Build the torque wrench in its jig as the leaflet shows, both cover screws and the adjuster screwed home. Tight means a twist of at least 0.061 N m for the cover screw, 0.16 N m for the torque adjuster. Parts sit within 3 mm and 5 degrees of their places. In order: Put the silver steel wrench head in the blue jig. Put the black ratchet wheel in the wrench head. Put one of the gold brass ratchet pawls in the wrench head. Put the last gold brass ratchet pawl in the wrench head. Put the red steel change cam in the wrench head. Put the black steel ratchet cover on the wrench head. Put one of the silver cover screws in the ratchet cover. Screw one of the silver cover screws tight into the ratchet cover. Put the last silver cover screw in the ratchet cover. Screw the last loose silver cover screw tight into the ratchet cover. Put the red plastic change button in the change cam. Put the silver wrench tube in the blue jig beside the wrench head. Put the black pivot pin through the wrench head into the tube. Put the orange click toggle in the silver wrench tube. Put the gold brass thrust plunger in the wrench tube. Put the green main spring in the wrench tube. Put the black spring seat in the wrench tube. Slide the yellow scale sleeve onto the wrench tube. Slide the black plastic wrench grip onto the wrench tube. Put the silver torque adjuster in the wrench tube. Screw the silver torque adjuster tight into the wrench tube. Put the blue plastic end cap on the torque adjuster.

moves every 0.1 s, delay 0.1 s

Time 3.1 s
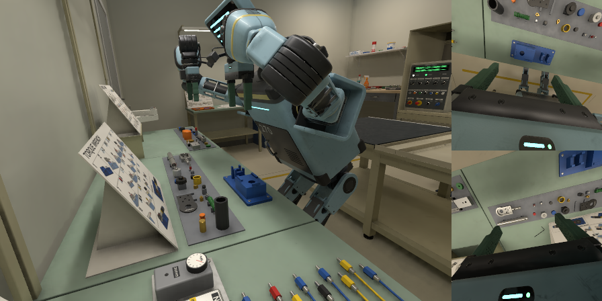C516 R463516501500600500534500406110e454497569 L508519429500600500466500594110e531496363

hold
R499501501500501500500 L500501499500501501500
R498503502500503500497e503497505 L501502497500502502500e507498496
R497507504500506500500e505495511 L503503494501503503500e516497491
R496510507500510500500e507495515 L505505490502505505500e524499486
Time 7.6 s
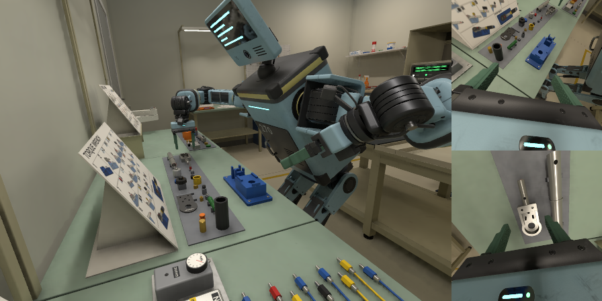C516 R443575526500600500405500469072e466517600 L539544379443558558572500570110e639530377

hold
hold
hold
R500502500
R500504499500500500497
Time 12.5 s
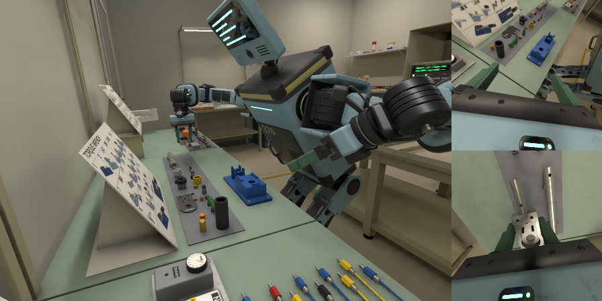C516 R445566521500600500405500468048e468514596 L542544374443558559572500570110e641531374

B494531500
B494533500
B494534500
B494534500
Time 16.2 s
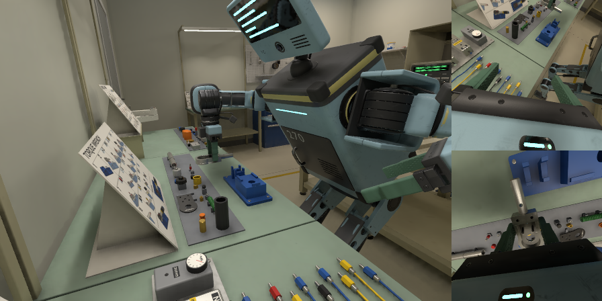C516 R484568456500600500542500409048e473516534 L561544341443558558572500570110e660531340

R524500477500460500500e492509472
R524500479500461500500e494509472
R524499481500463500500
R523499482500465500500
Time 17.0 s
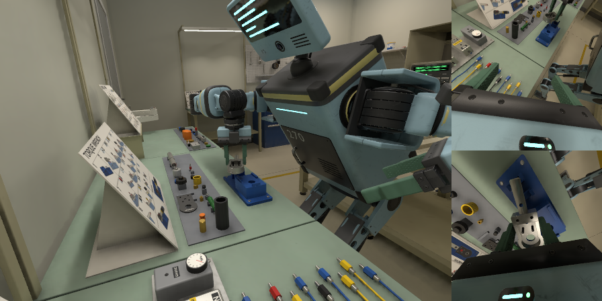C516 R505568440500600500600500498048e469521510 L561544341443558558572500570110e661530340

R515498491500479500500
R512497493499483500500
R510498495499487500500
R507499496500491500500
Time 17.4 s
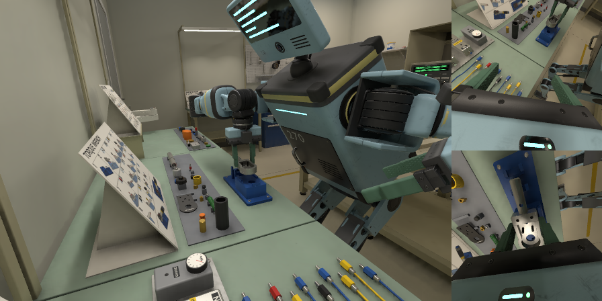C516 R511568437500600500596500528048e470522502 L561544341443558558572500570110e660531340

R504499498500495500500
hold
R500498500
hold
hold
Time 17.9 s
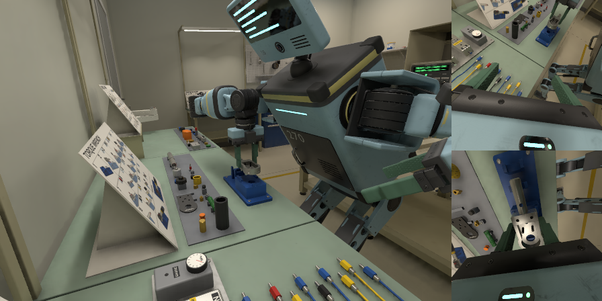C516 R513568436500600500594500534048e470522500 L561544341443558558572500570110e660531340

R500499500
R500500500
R500501500
R500503500
R500505500
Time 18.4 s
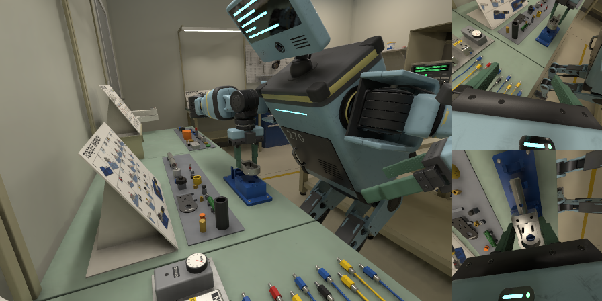C516 R513569436500600500594500534048e470523500 L561544341443558558572500570110e660531340

R500505500
R500505500
R500505500
R499505500
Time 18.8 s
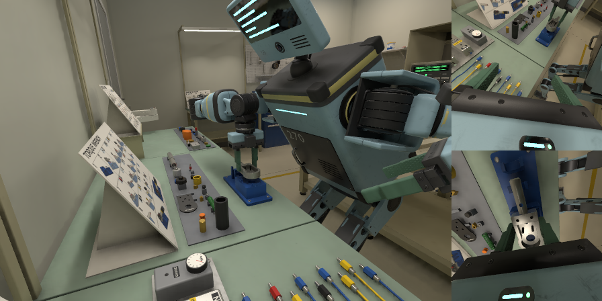C516 R513572436500600500594500534048e470524500 L561544341443558558572500570110e660531340

R499505500
R500506500
R501506500
R500505500
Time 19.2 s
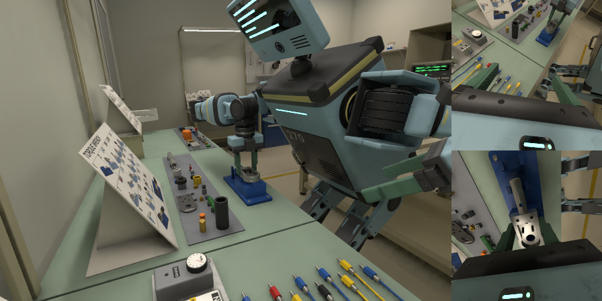C516 R513575436500600500594500534048e470526500 L561544341443558558572500570110e660531340

R500504500
R500502500
R501501500
hold
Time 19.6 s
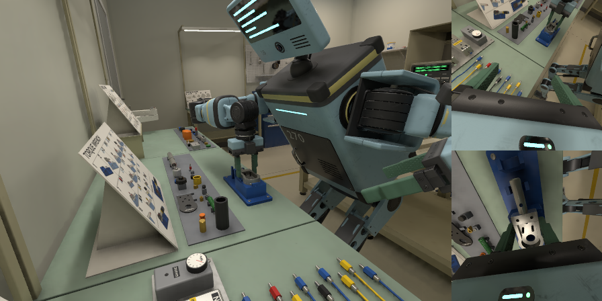C516 R513577436500600500594500534048e470528501 L561544341443558558572500570110e660531340

hold
R500500500
R500501500
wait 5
R500500501
R500499501
R500498500
R500497500
R500496500
hold
hold
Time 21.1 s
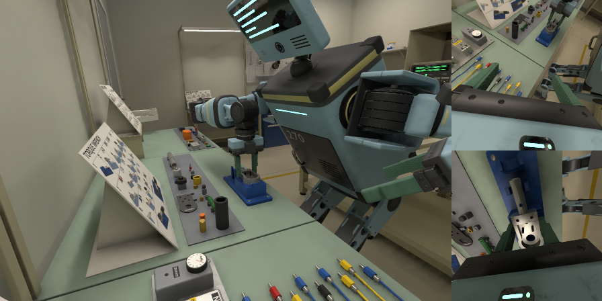C516 R513577437500600500594500534048e470528501 L561544341443558558572500570110e660531340

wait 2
R500500500
hold
R500501500
R500500500
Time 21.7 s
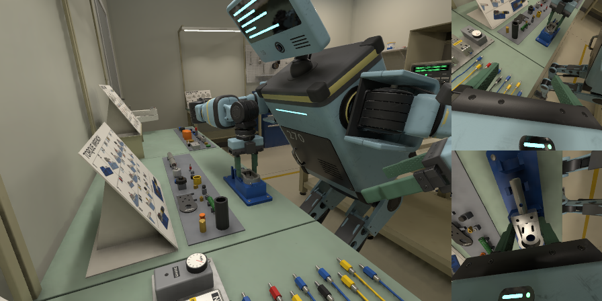C516 R513577437500600500594500534048e470528501 L561544341443558558572500570110e660531340

R500501500500500500514
R500501500500500500512
hold
hold
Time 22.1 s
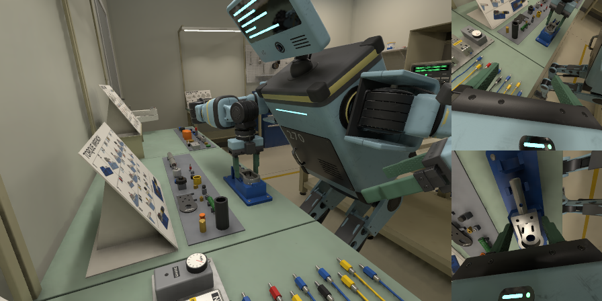C516 R513578437500600500594500534060e470528501 L561544341443558558572500570110e660531340

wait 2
R500498500
R500494500
R500489500
R500485500
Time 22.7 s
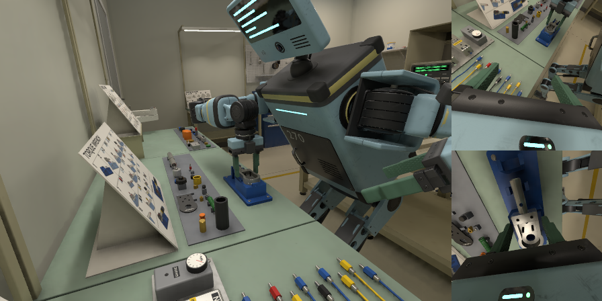C516 R512576437500600500594500534060e470528501 L561544341443558558572500570110e660531340

R499481500
R498480501
R493482501500504500500
R486485502500509500503
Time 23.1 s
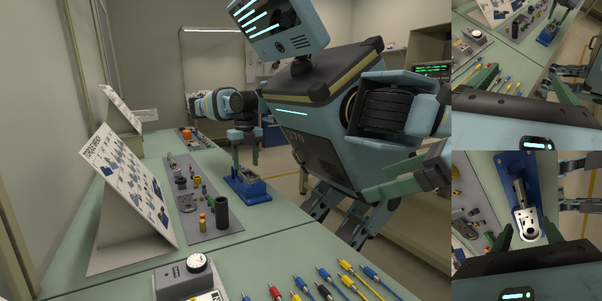C516 R512569437500600500594500534060e470523501 L561544341443558558572500570110e660531340

R482491504501513500500
R479495504500516500493
R479498504500517500500
R479499505500517500497
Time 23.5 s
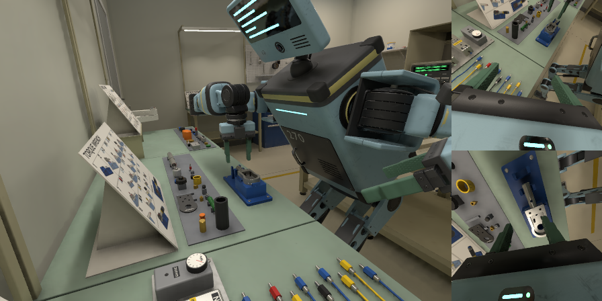C516 R505564438500600500599500516056e469521505 L561544341443558558572500570110e660531340

R478501505500517500500
R478502505500516500500
R478501504500517500500
R479500504500517501495
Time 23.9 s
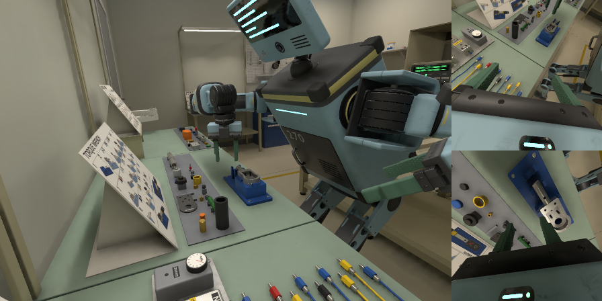C516 R495564439500600500599499490053e469521511 L561544341443558558572500570110e660531340

R479500504500516501500
R479500504500516500500
R478500505500517500500
R478500505500517500495e501496508
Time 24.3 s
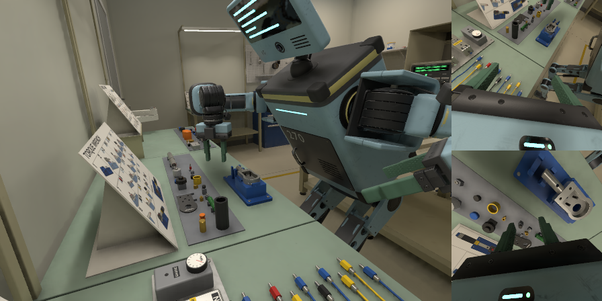C516 R485564441500600500594500465048e469521515 L561544341443558558572500570110e660531340

R479499504500517500500
R479498503500517500500
R479500503500517500500
R478501503500516500495
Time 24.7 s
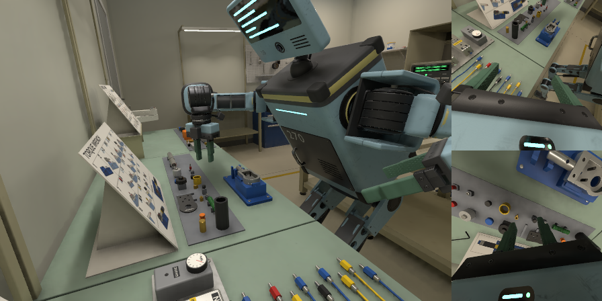C516 R476564442500600500581500441043e469520518 L561544341443558558572500570110e660531340

R478502503500516500500
R479501502500517501500
R479501503500517501500
R479501504500517500500
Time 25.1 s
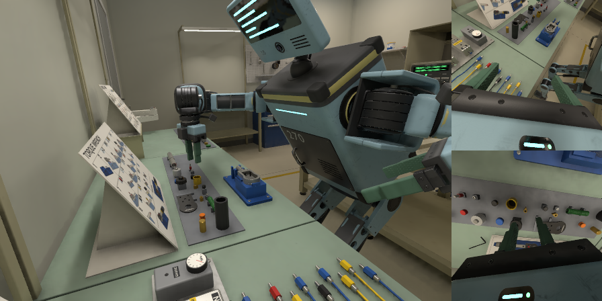C516 R466564443500600500563500422038e470521519 L561544341443558558572500570110e660531340

R478503505500517500500
R479505505500516500503
R483509503500512500500
R487513502500508501500
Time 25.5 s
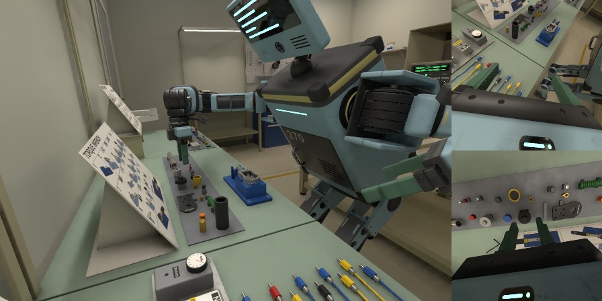C516 R457566445500600500541500409039e470521520 L561544341443558558572500570110e660531340

R493516501500504501495
R497516500
R500512500
R501507500
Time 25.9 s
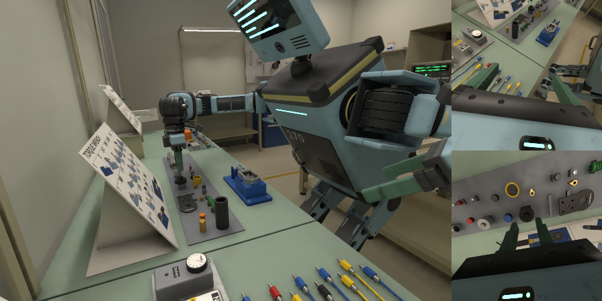C516 R453572445500600500534500406036e470524520 L561544341443558558572500570110e660531340

hold
hold
hold
R500501500
R499503501500500500497
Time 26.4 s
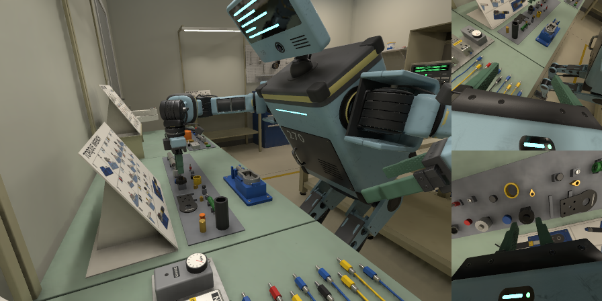C516 R453574445500600500534500406036e470525520 L561544341443558558572500570110e660531340

R500505501500500500507
R500507500500500500497
R500509500
R500510500500500500497
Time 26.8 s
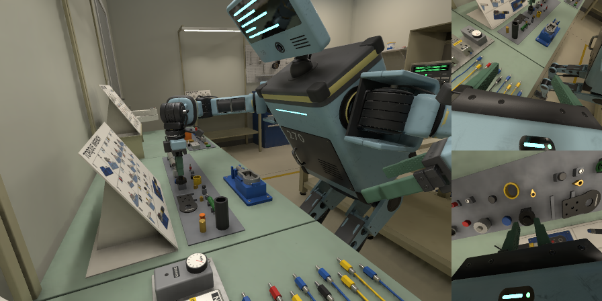C516 R453577445500600500534500406030e470526520 L561544341443558558572500570110e660531340

R501509500
R501508500
R500507500
R500505501
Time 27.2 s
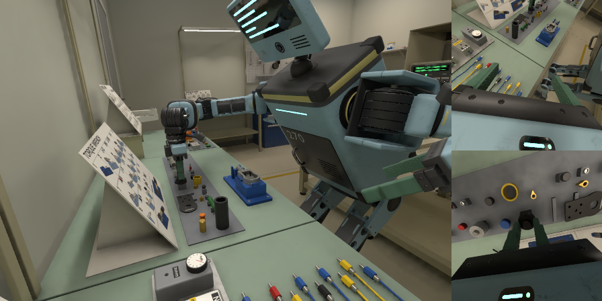C516 R453580445500600500534500406027e470528521 L561544341443558558572500570110e660531340

hold
R500500500
R500500499500500500473
hold
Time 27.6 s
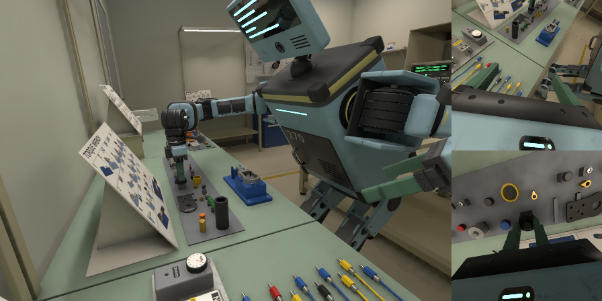C516 R453581446500600500534500406026e470529521 L561544341443558558572500570110e660531340

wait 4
R500499500
R500497501
R500493501
R500491500
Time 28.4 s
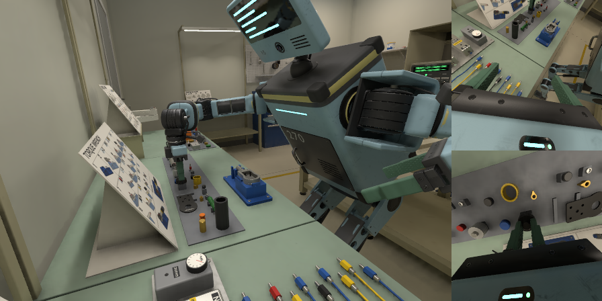C516 R453581445500600500534500406017e470529521 L561544341443558558572500570110e660531340

R499490500
R500489500e500491500
R500489500
R499490500
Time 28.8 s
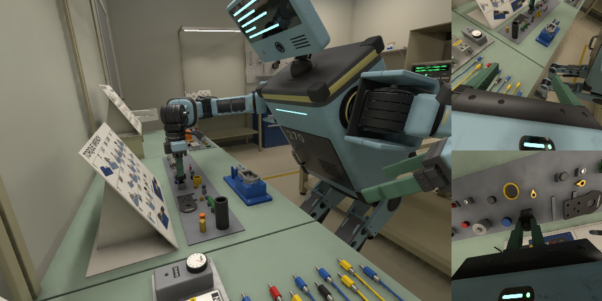C516 R453577446500600500534500406017e470526521 L561544341443558559572500570110e660531340

R500492500
R500490500
R500485500
R502479500
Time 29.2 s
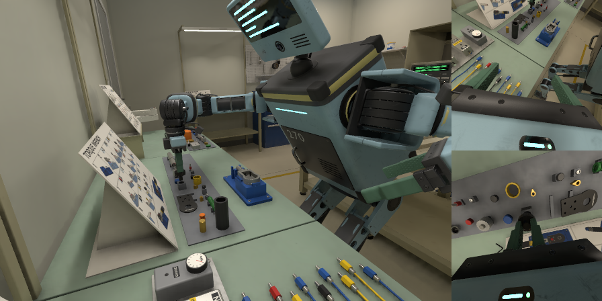C516 R453573446500600500534500406017e470524521 L561544341443558559572500570110e661530340

R508476498
R516477495
R523484492
R527491490
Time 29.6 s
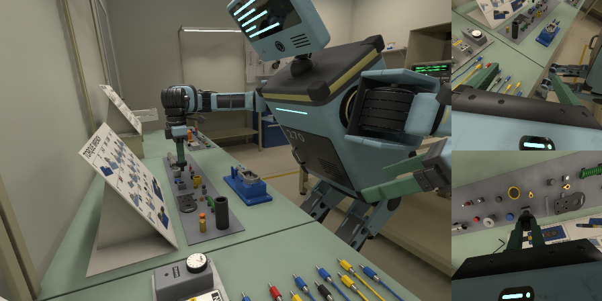C516 R457563445500600500534500406017e470520520 L561544341443558558572500570110e661530340

R529496490
R530498490500500499500
R530499489
R529500489
